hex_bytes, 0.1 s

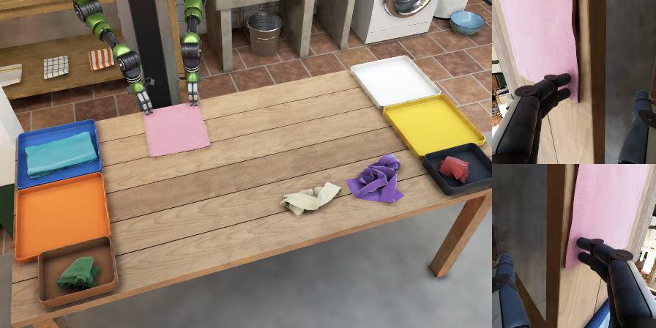R -453 1384 1574, 39 70 -60, 38 -71 -59, 88, tips 0 -93 135, 12 12 147, -12 12 147. L -247 1385 1632, 3 70 -71, -3 71 70, 88, tips 0 93 135, 12 -12 147, -12 -12 147. Base. Camera 1393, 0 74 67, 100 0 0

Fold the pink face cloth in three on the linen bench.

8157DC7DC7C080A80E51D8008008008008008008008008008148367CC8388017FF521800800800800800800800800800800800800
